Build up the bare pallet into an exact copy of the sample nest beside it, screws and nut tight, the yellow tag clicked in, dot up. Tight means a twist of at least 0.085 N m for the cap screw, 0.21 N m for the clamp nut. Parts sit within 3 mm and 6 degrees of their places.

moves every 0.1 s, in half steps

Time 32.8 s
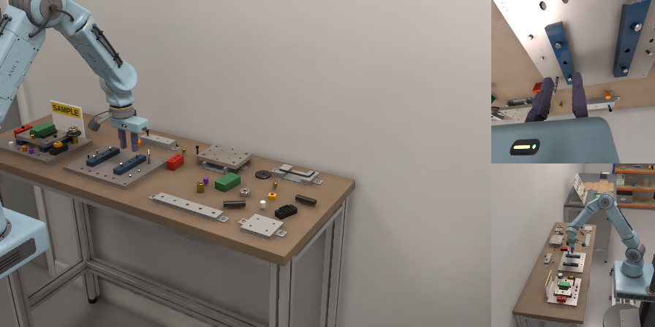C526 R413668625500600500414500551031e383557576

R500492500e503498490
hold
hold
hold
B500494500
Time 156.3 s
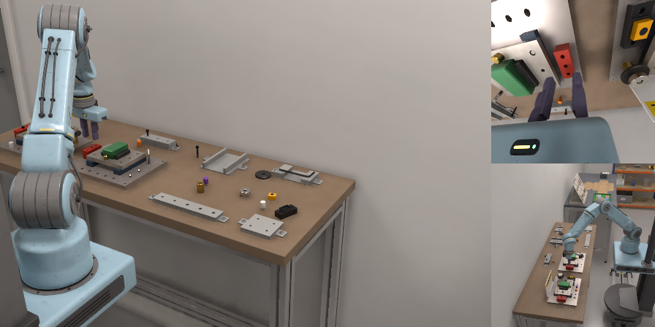C526 R381667643500600500414500551028e396572576

R510498515500500500503
R521496532500500500496
R537494550
R550494560500500500492
R560496560
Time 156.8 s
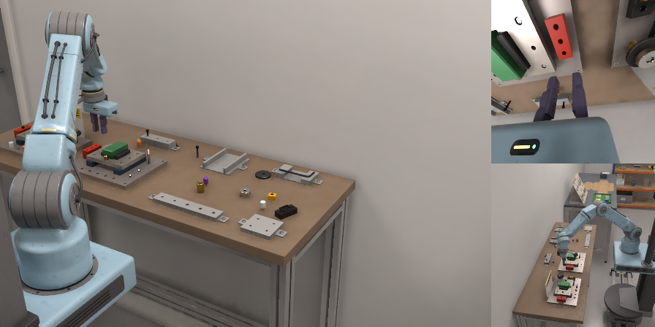C526 R387666651500600500414500551022e399578581

R564500554
R567500551
R569502548500498500497
R570502546
R566504543
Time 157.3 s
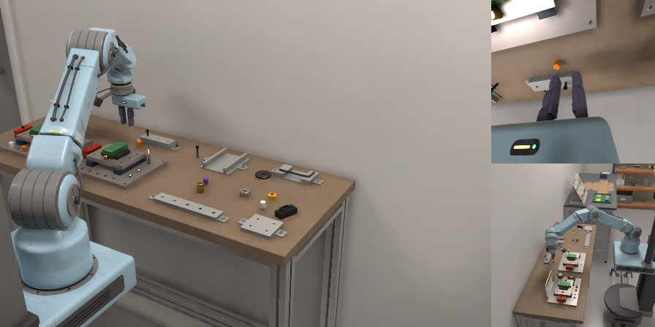C526 R407666667500600499414500550019e407590589

R553506535
R539510528
R525514520
R515520516502500499503
R511520513502500499503
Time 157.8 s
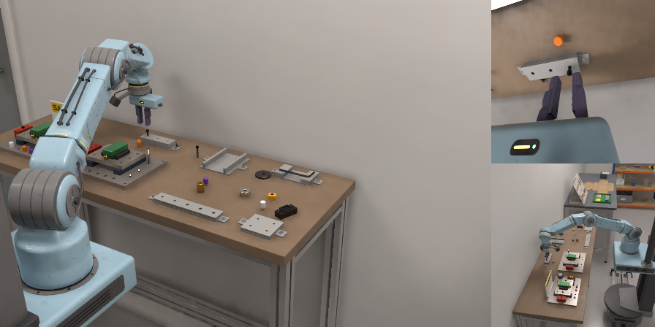C526 R416669674500600500414500550020e411601594

R511518511
R510516509500500500496
R507512506
R503506503
hold
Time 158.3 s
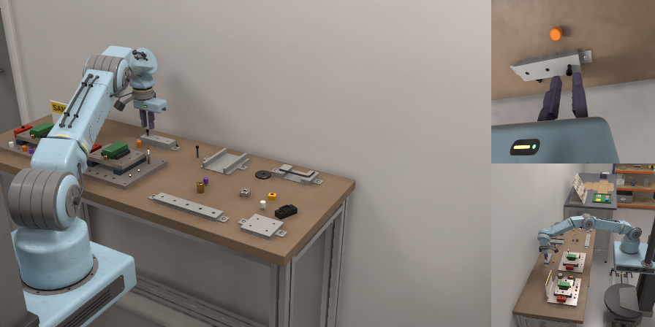C526 R419673676500600500413500550018e412606596

hold
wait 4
R500502500
R500504500
R500508500
R500510500500498500500
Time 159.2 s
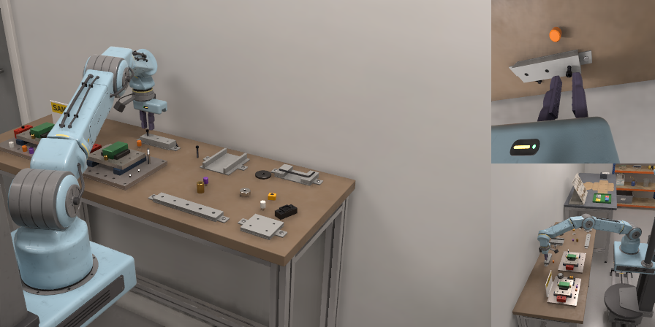C526 R419674676500600500413500550018e412607596

R500510500
R500510500
R500510500
R500508500
hold
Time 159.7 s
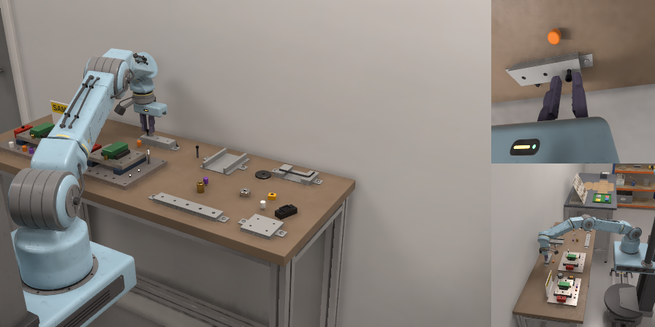C526 R419676676500600500413500549018e412608597

R501500497
R501500497500500500482
hold
hold
hold
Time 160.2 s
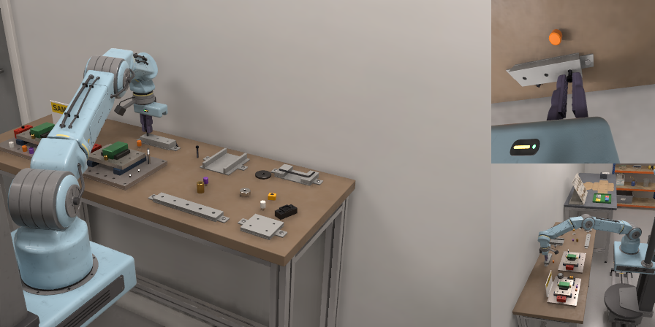C526 R419676676500600500413500549008e412607596

hold
hold
hold
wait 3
R500494500
R500486500
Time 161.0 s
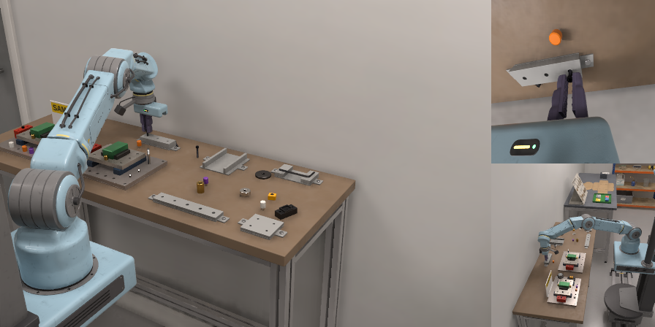C526 R419676676500600500413500549008e412607596

R500480500
R500476500
R500470500
R497466499
R487466488
